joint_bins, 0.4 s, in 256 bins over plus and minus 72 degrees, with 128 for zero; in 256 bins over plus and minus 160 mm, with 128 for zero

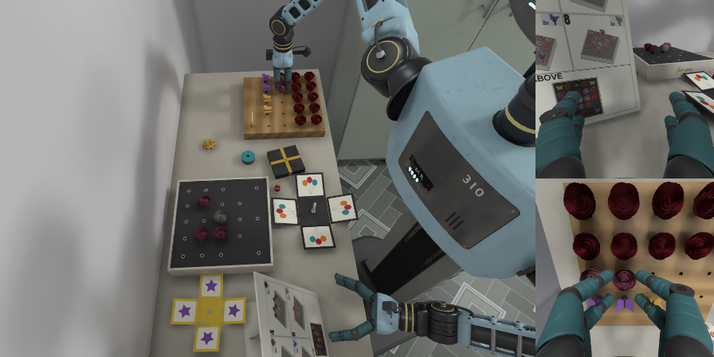R joints 46 119 -106 87 125 -41 -122, 97 -669 847, 0 0 -100, 34 94 0, 27, tips 19 -22 131, 19 22 131, -19 22 131, -19 -22 131. L joints -47 30 -30 117 -146 -14 -125, 274 63 816, 80 -54 -26, -56 -83 0, 112, tips 19 66 131, 19 -66 131, -19 -66 131, -19 66 131. Torso joints 731. Base. Camera 483 142 1642, -20 -49 -85, -92 39 -1

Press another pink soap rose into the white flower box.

129 126 126 127 129 129 128 63 128 128 128 128 128 128 128 128 128 128 128 128 128 128 128 128 128 128 128 255 128 128 128 128 128 128 128 128 128 128 128 128 128 128 128 128
